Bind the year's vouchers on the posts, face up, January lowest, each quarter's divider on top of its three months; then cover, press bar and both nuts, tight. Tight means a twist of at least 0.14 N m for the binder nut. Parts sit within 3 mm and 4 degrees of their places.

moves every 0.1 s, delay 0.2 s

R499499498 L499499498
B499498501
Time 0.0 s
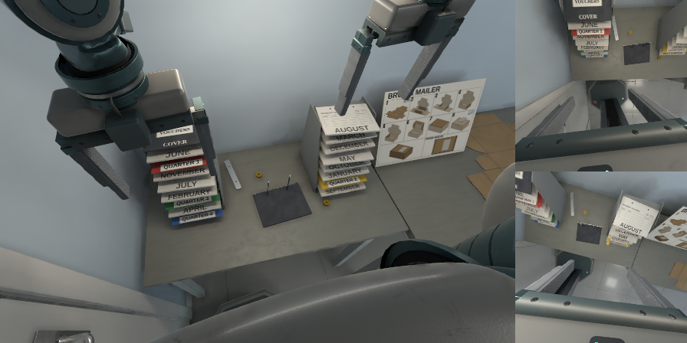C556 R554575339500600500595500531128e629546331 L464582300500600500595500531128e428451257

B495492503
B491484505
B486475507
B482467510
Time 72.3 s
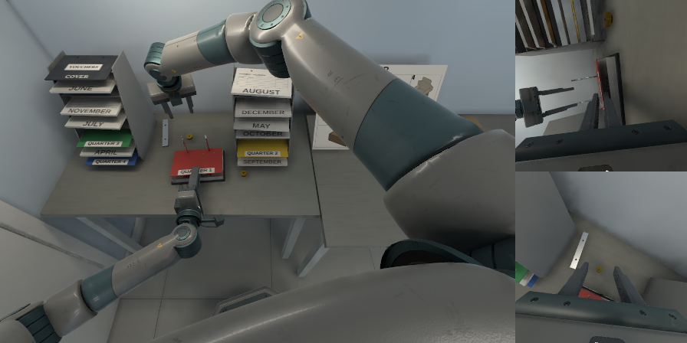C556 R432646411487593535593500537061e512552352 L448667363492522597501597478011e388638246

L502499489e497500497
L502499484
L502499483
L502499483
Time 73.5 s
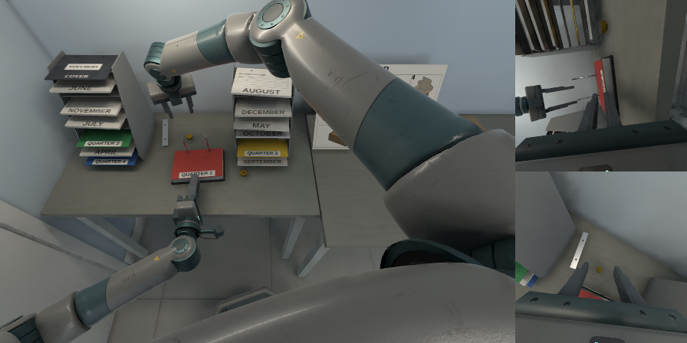C556 R432646411487593535593500537061e512551352 L448667355492523597502597477014e386638241

hold
L480498501501500500500
L460496502502501500500e471482491
L444495502503502500500
L442494501503502500500e460472485
L441494501503502500500
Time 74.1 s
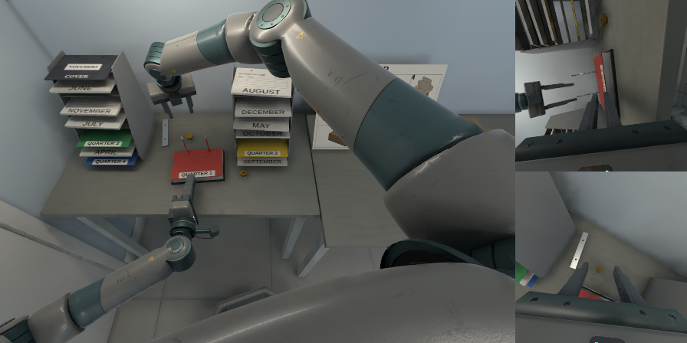C556 R432646411486593535593500537061e512551352 L442667356492522597502598478014e381636239

L441493502504502500505
L441493502e469473484
L441494502503502501500
L441494502503502501500
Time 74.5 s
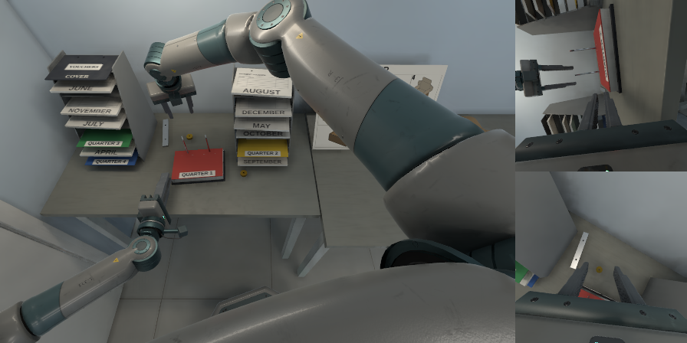C556 R432646411487593535593500537061e512552352 L422665357495518598501598482016e368626233

L442495502503502501500e478477487
L442494502503502500500
L442494502503502500500
L442494502503502500503
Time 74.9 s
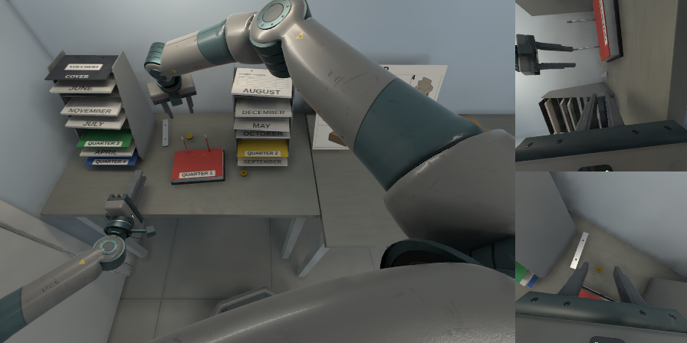C556 R432646411487593535593500537061e513552352 L401664358497514599501599486019e359618228

L444494503503501500500e488484496
L452495509503501501495
L464495515
L479496524
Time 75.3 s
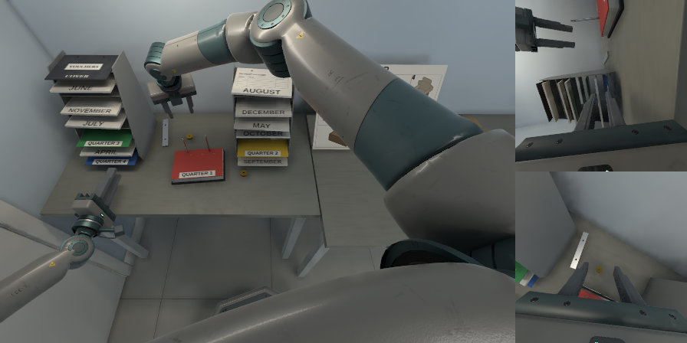C556 R432646411487593535593499537061e513551352 L380662359499511599501599489022e354611224

L490497529
L497498529
L500498526
L501498522
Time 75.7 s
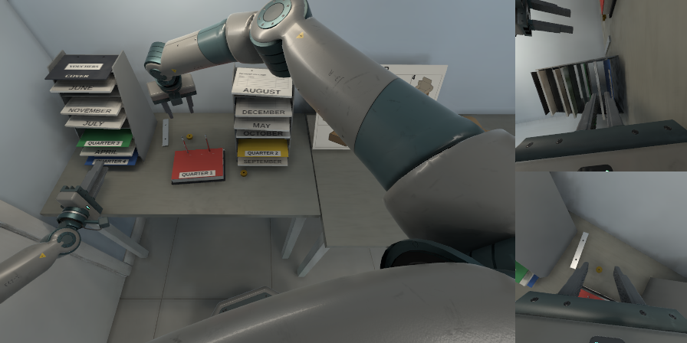C556 R432646411487593535593500537061e513551352 L370661366500509600500600491017e354610229

L502498520
L501498518
L502499516500500500500
L501498511
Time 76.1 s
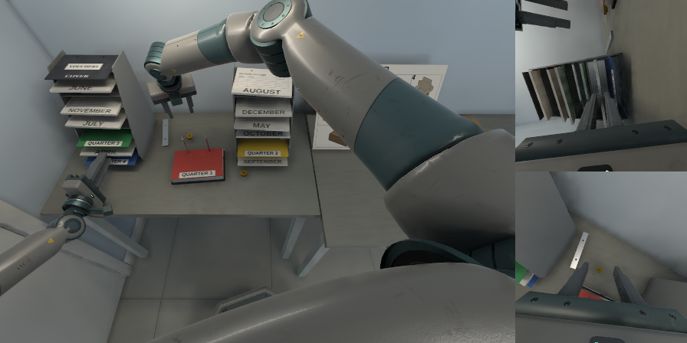C556 R432646411487593535593499537061e513551352 L370661376500509600500600491017e357612237

hold
hold
hold
hold
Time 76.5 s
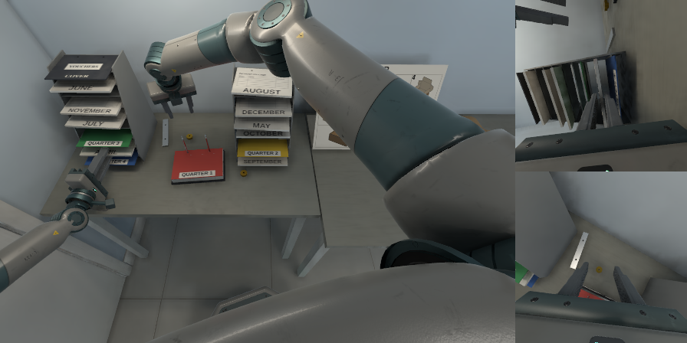C556 R432646411487593535593500537061e513551352 L370661379500509600500600491017e357613239

hold
hold
L503498499
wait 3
L501498500500500500482
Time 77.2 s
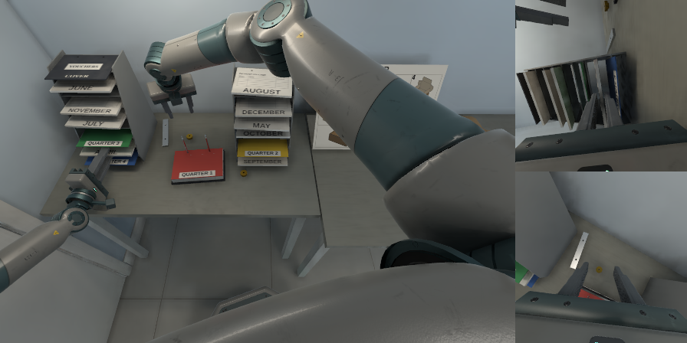C556 R432646411487593535593500537061e513551352 L370661379500509600500600491017e358613239

hold
hold
hold
hold
hold
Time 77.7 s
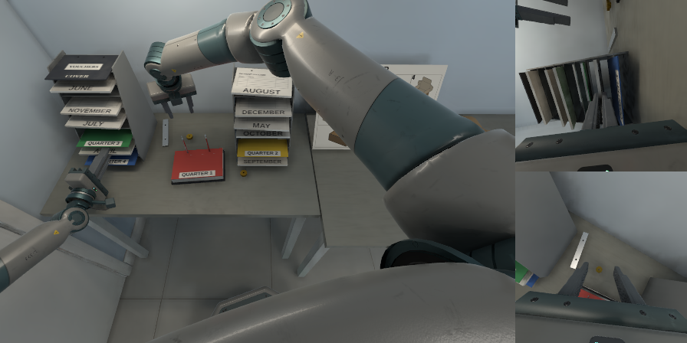C556 R432646411487593535593500537061e513551352 L370660380500507600500600493006e357613239

L501501493
L501500487
L501499477
L501498469
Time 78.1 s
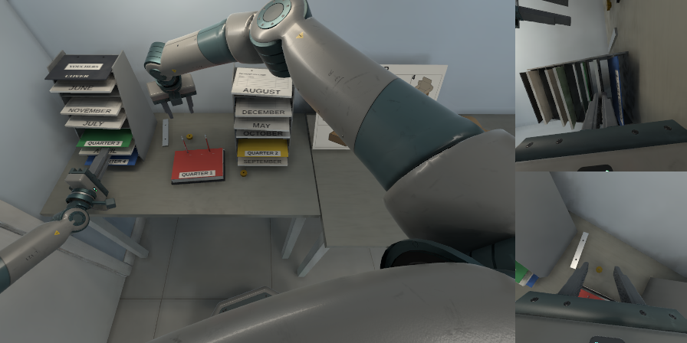C556 R432646411487593535593500537061e513551352 L370659379500507600500600493006e357613238

L501497461e487487472
L501497456
L501496454
L502496453
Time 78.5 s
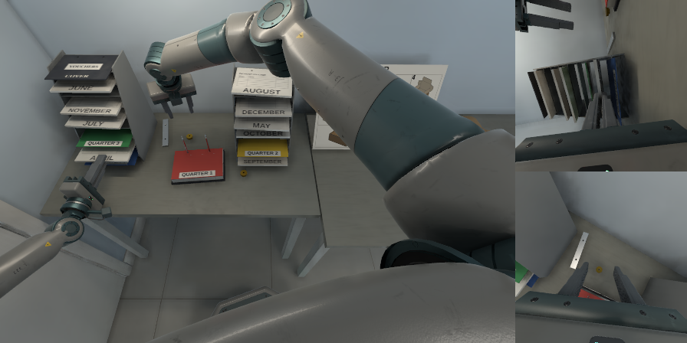C556 R432646411487593535593500537061e513551352 L370659370500508600500600492006e354611231

L504495455
L508494459
L522491472502499500500
L537489485e504507495
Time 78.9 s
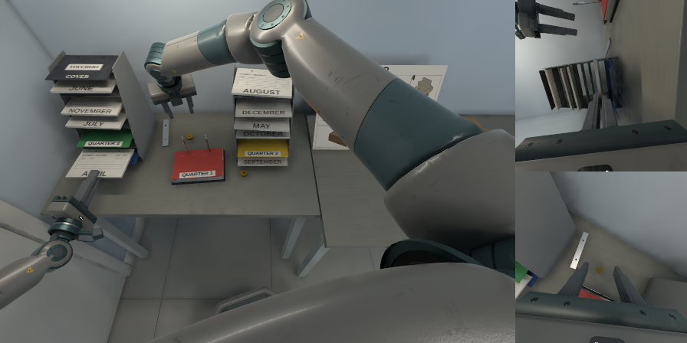C556 R432646411487593535593500537061e513552352 L370659354500509600500600491006e350605219

L550488496503498500500
L556488500503498500500
L558488501503498500500e516525513
L558487502503498501500
